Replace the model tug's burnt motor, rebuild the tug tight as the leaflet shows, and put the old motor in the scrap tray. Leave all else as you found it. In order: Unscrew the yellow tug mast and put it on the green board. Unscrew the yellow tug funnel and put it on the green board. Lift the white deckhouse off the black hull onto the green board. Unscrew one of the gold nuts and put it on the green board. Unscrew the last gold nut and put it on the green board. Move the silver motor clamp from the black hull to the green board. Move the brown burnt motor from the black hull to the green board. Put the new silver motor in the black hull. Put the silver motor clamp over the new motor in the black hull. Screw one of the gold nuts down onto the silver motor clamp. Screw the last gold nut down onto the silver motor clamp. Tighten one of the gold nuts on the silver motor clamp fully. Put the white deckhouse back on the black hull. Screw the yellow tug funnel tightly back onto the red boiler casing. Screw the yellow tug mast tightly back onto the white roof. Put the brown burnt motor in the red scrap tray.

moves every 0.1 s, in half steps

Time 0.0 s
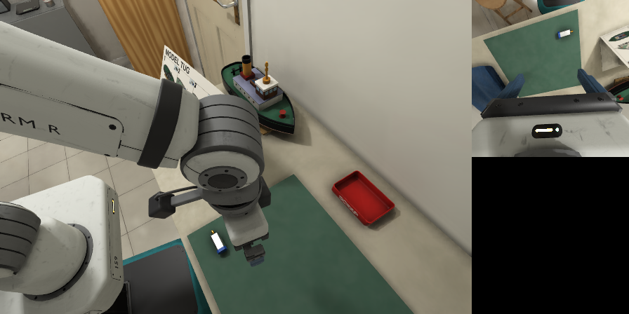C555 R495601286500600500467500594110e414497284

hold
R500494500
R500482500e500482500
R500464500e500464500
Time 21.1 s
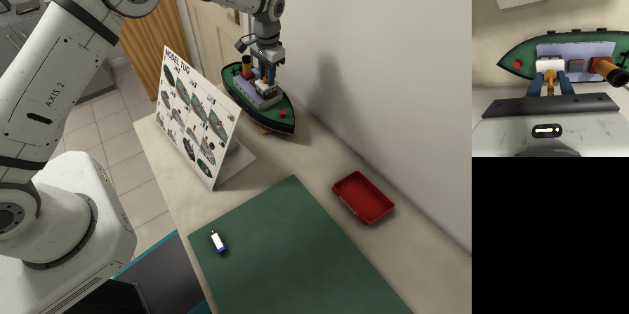C555 R517628416500600500445500584033e457528358

R500500500501610502500
R500500500500610500500
R500500500498610501500
R498498501500610500500
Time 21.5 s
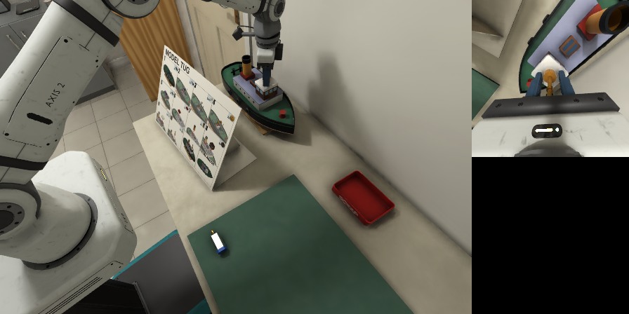C555 R517628417500600500520500598033e457528358

R499500498500610500500
R499500498500610500500
R500500500500612500500
R500500500500612500500
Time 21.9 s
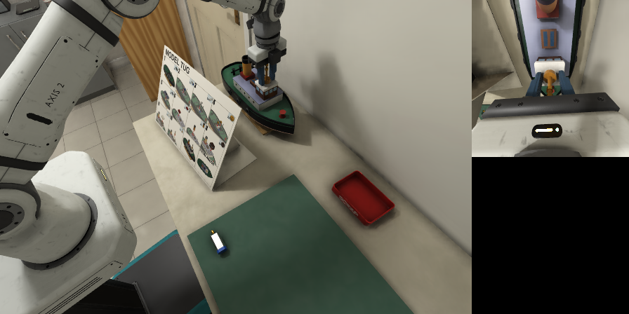C555 R517628416500600500589500546033e457528358

R500498500500608500500
R500498500500592500500
R500498500500572500500
R500500500500542500500
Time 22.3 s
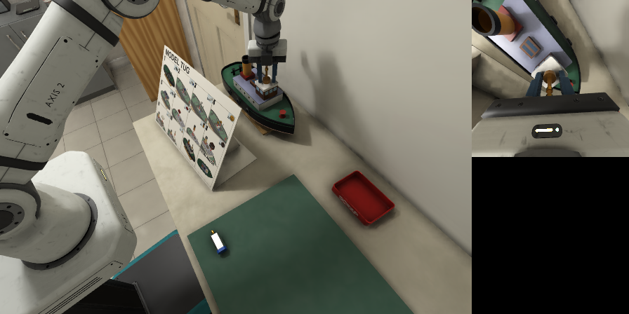C555 R517628417500600500599500487033e457528358

hold
hold
R499500498500498500486
hold
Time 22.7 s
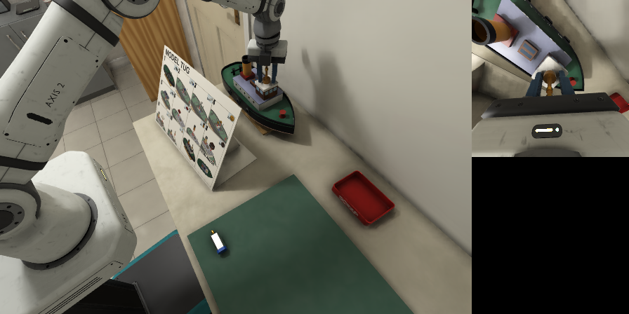C555 R517628417500600500597500475033e457528358

R500500500500500500500
hold
R502498499500496500500
R502498499500474500492
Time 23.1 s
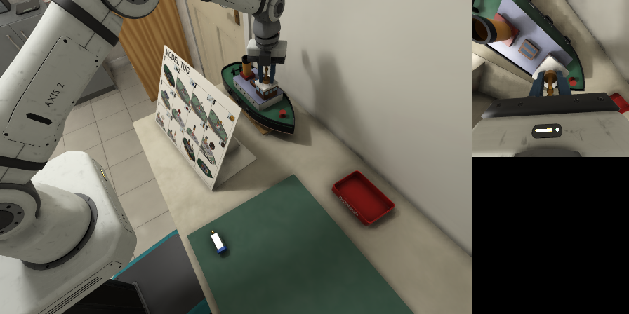C555 R516628416500600500597500476025e457528358

R502498499500448500500
R502498499500418500500
R502498499500398500500
R502498499500390500500
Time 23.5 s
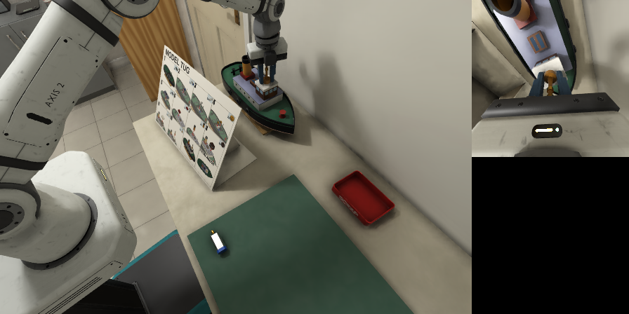C555 R516628416500600500596500527025e457528358

R502498499502388499500
R502498499502388499500
R502498499502388499500
R503498501502388499500
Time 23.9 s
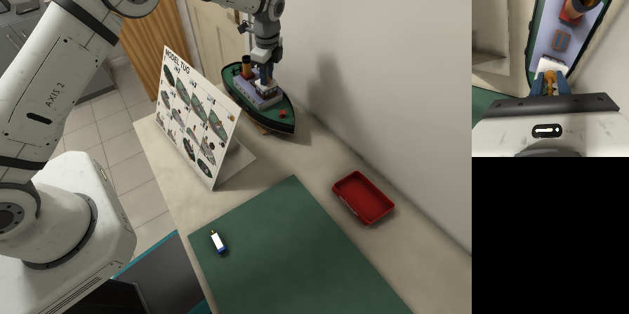C555 R516628416500600500557500582025e457528358

R503498501502388499500
R503498501502388499500
R503498501502388499500
R503498501502388499500
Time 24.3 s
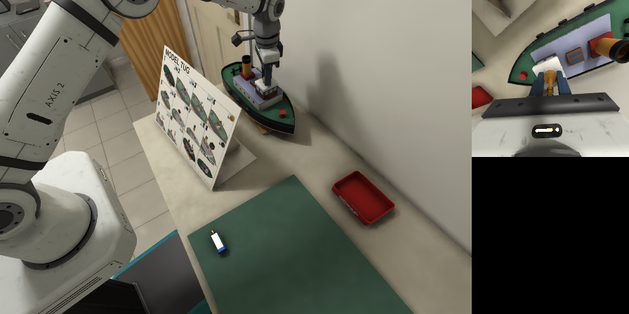C555 R516628416500600500473500596025e457528358

R503498501502388499500
R503498501502388499500
R503498501503388501500
R503498501503388501500
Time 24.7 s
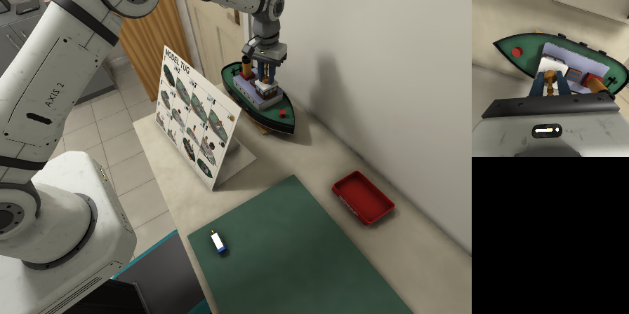C555 R516628416500600500413500549025e457528358

R503498501503388501500
R503498501502388499500
R503498501502388499500
R503498501502388499500
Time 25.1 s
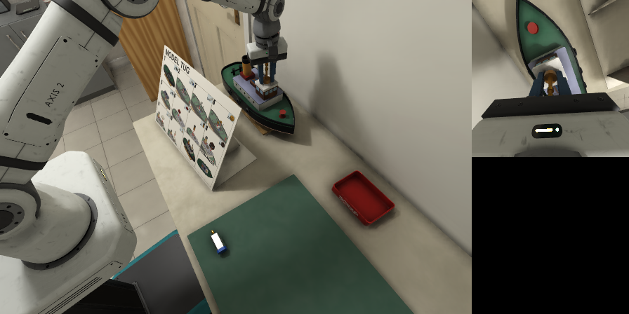C555 R516628416500600500402500482025e457528358

R503498501502388499500
R503498501502388499500
R501498502502388499500
R501498502502388499500
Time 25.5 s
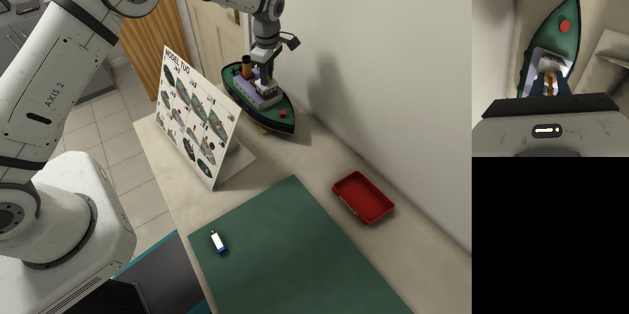C555 R517628416500600500443500418025e457528358

R501498502503390501500
R501498502503406501500
R501498502502426499514
R503498501502458499508
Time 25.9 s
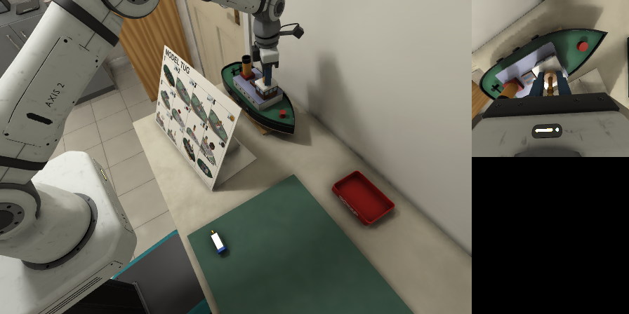C555 R517628416500600500516500401025e457528358

hold
R499500498500498500500
hold
hold
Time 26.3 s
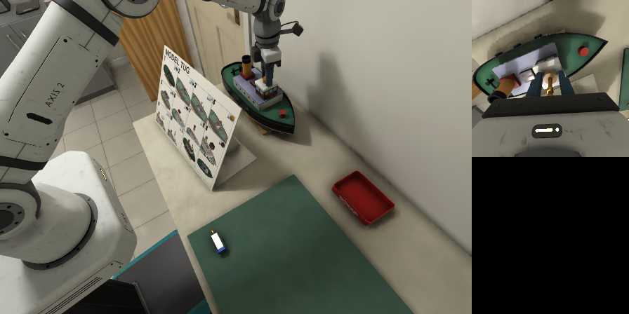C555 R517628416500600500523500403033e457528358

hold
R500500500500526500500
R500500500500556500500
R500500500500584500500
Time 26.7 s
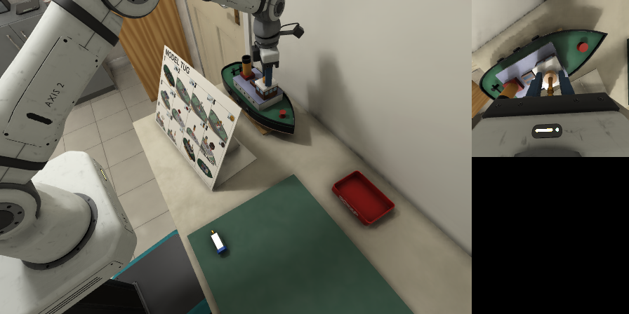C555 R517628417500600500505500400033e457528358

R500500500501600502500
R500500500501608502500
R500500500500610500500
R499498498498610501500
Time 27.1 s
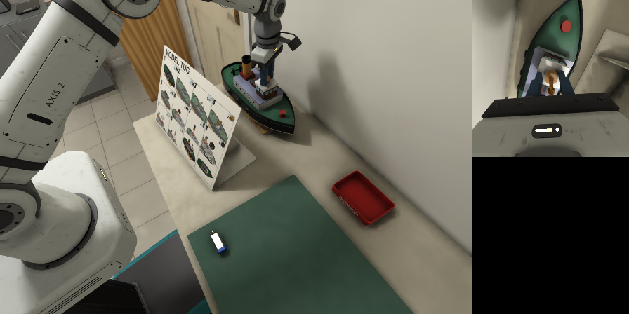C555 R517628417500600501436501423033e457528358

R497498499498610501500
R500500500500610500500
R500500500500610500500
R500498500500610500500
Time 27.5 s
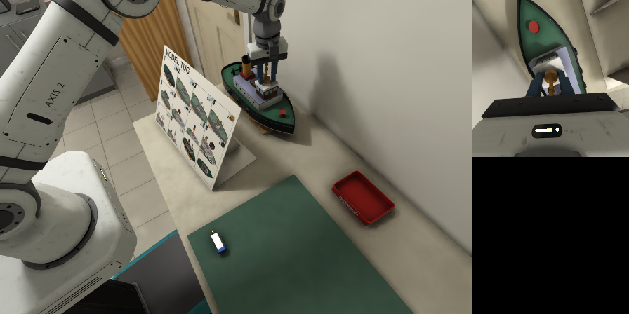C555 R517628417500600500400500490033e457528358

R500498500500612500500
R500500500500612500500
R500500500501610502500
R500500500501610502500
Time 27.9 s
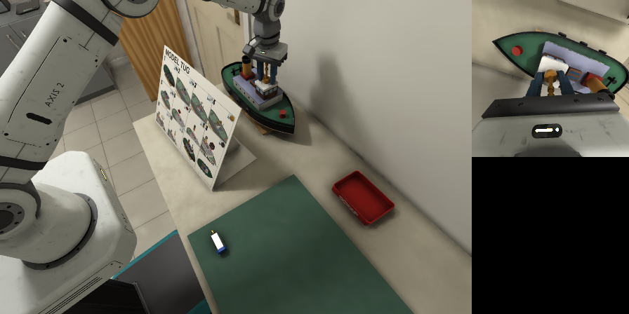C555 R517628417501600500417500556033e457528358

R499500498498610501500
R499500498498610501500
R498498501500610500500
R500498500500610500500
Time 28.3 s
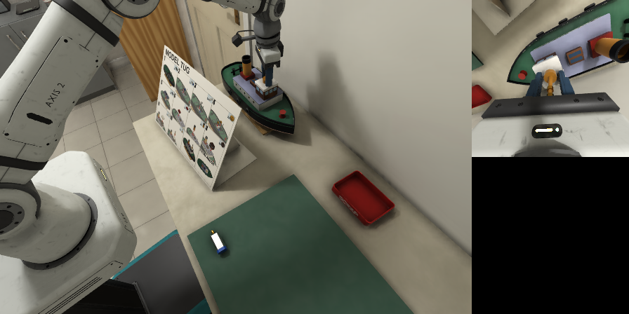C555 R517628416500600500481500598033e457528358

R500498500500610500500
R500500500500610500500
R500500500500610500500
R500500500500610500500
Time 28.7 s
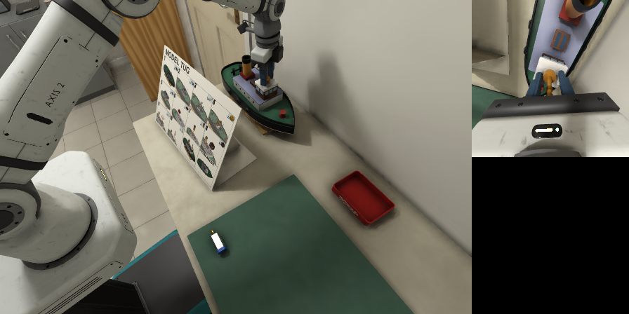C555 R517628417500600500564500577033e457528358

R500500500500612500500
R499500498500612500500
R497500499500608500500
R498498501500592500500
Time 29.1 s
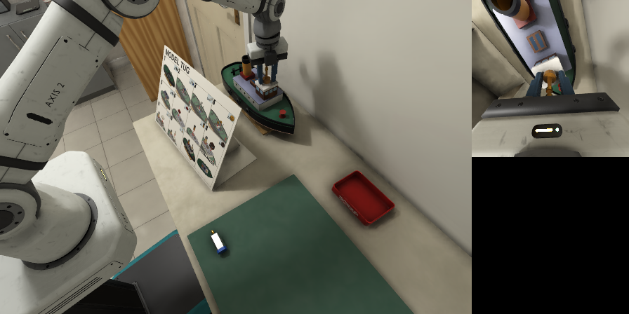C555 R517628416500600500600500509033e457528358

R500498500500572500500
R500500500500542500500
hold
hold
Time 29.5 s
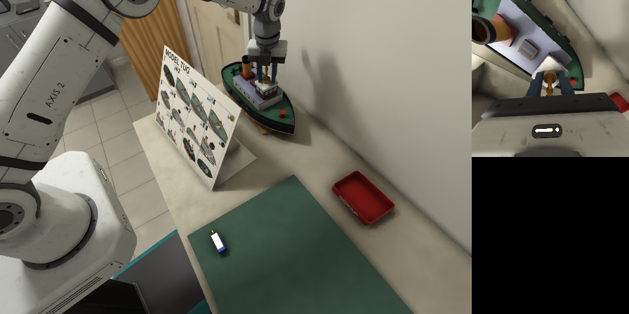C555 R517628417500600500597500475033e457528358

R500498500500500500486
hold
hold
hold
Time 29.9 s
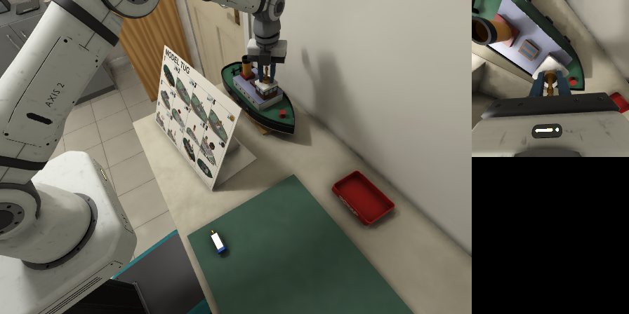C555 R517628417500600500597500474024e457528358

hold
hold
R502500499500494500493
R502500499500472500504
R502500499500446500500
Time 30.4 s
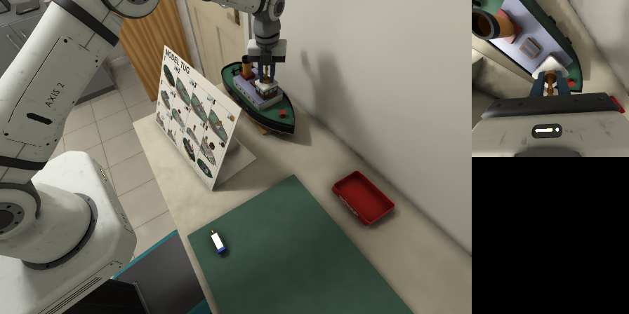C555 R517628417500600500599500487023e457528358

R502500499500420500500
R502500499502400499500
R502500499502390499500
R502500499502388499500
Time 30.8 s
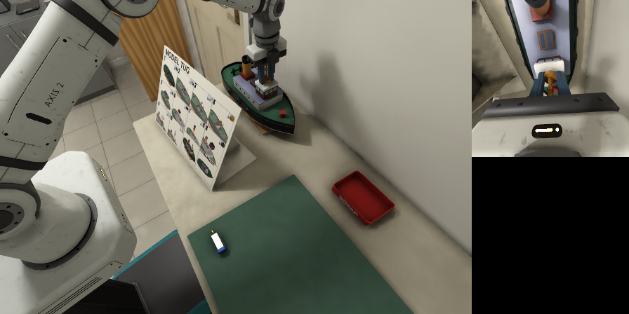C555 R516628417500600500584500554023e457528358

R504500499500388500500
R504500499500388500500
R504500499502388499500
R504500500502388499500
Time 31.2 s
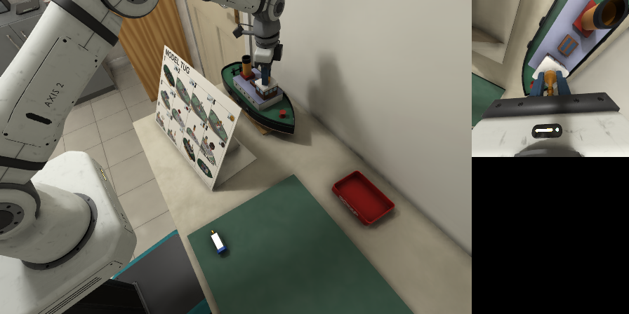C555 R516628416499600500522500598023e457528358

R504500500502388499500
R504500500501388497500
R504500500501388497500
R504500500502388499500
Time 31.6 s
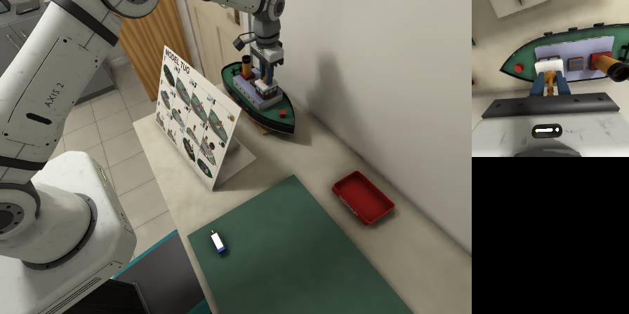C555 R516628416500600500446500584023e457528358

R505500502502388499500
R503500503502388499500
R503500503502388499500
R503500503504388499500
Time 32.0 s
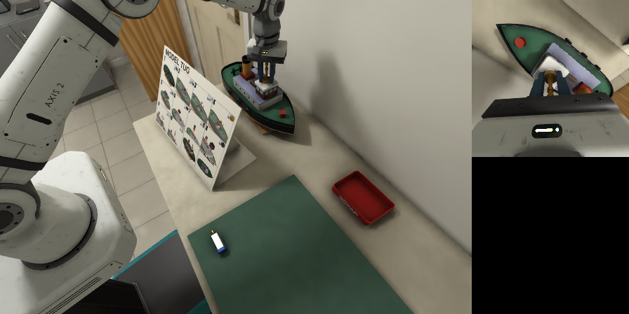C555 R516628416500600499405500531023e457528358

R503500503504388500500
R501500504503388501500
R501500504502388499500
R501500504502388499500
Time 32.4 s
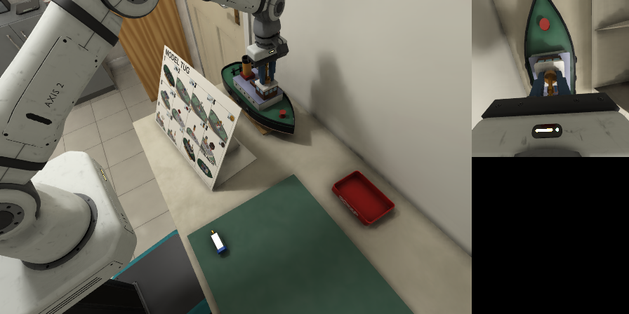C555 R517628416500600500416500446023e457528358

R501500502502388499500
R501500502502388499500
R501500502502388499500
R501500502502392499500
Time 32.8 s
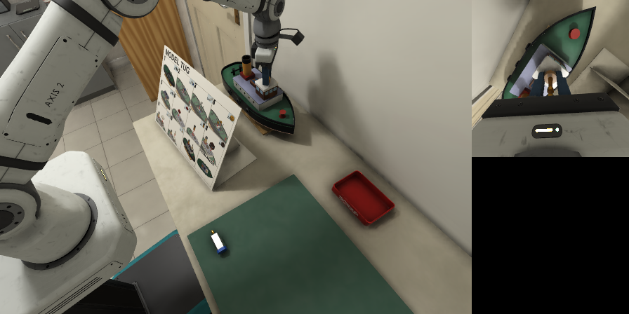C555 R517628416500600500480500402023e457528358

R501500502500408500500
R500500500501428502514
R500500500503458501510
hold
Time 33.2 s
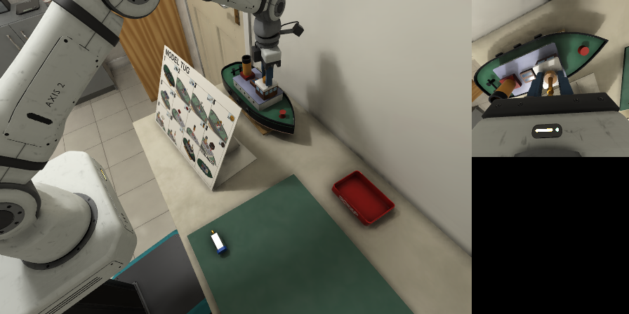C555 R517628417500600500522500402030e457528358

R500500500500498500500
hold
hold
hold
hold
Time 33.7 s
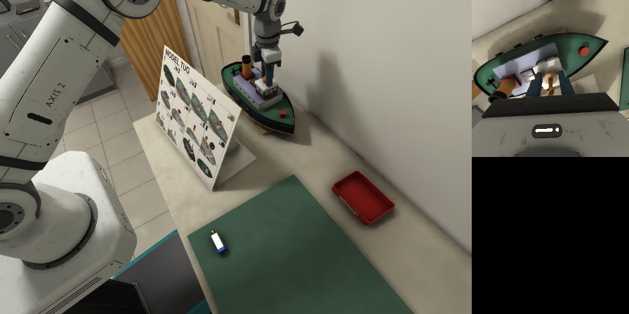C555 R517628417500600500523500403033e457528358

R499498498500526500500
R500498500500554500500
R500498500500582500500
R498500501500600500500
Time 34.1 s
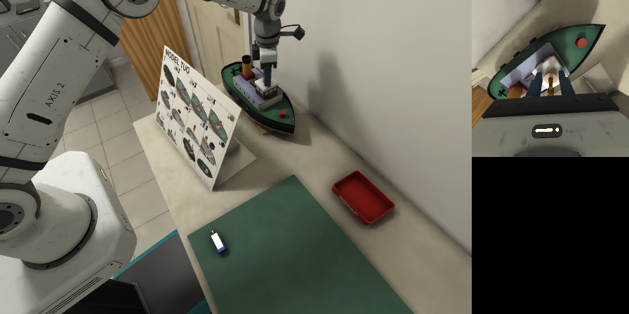C555 R517628417500600500490500401033e457528358

R497500499500608500500
R500500500500610500500
R500498500498610501500
R500500500498612501500
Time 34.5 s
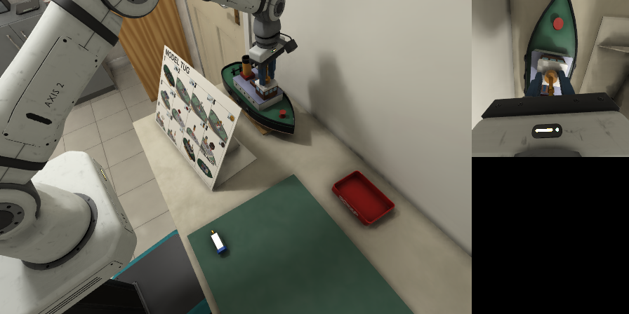C555 R517628417500600500423500437033e457528358

R500500500500612500500
R499500498500610500500
R500498500500610500500
R500500500500610500500
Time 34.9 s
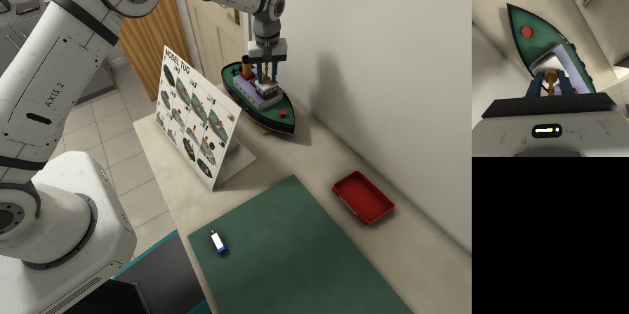C555 R517628416500600500400500500033e457528358

R500500500500610500500
R499500498501610502500
R500498500501610502500
R500498500500610500500
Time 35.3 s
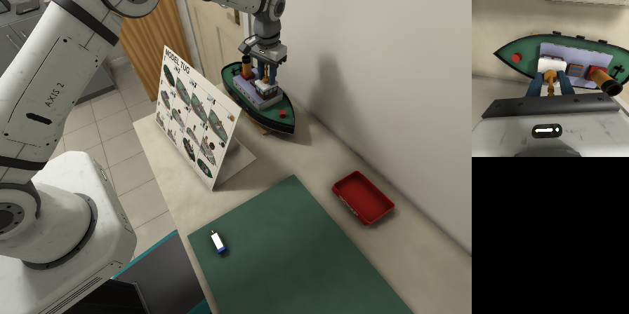C555 R517628416500600501437499578033e457528357

R500500500498610501500
R498500501500612500500
R500500500500612500500
R499498498500610500500
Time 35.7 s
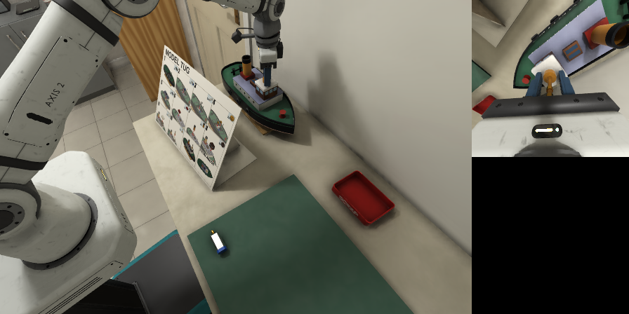C555 R517628417500600500511500599033e457528358

R499498498500610500500
R500500500500610500500
R500500500500610500500
R500500500501610502500
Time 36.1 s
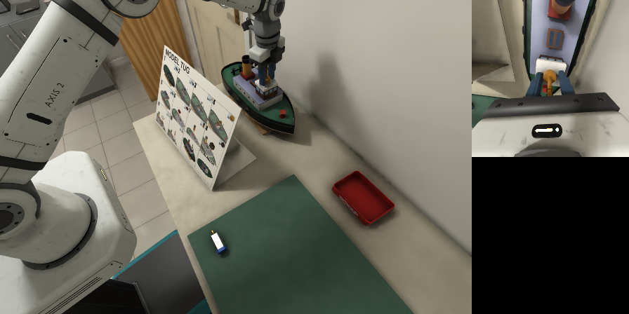C555 R517628417500600500578500563033e457528358

R500500500501610502500
R500500500500608500500
R500500500500594500500
R498498501500572500500
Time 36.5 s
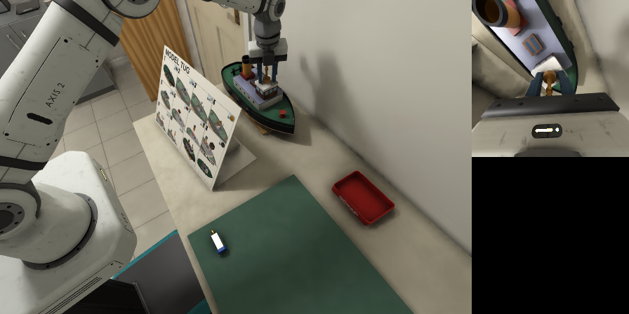C555 R517628417500600501600500493033e457528358

R499498498500542500500
hold
hold
R500500500500500500486
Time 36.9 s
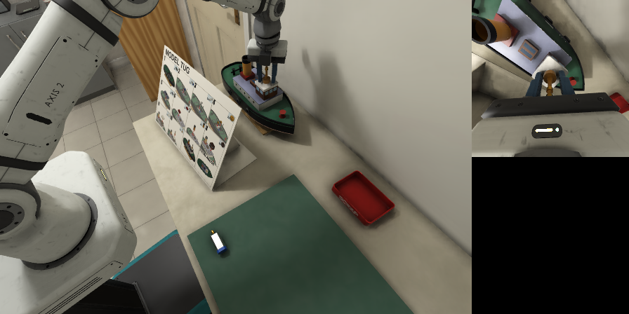C555 R517628416500600501597500475033e457528357

hold
hold
hold
R502498499500494500500
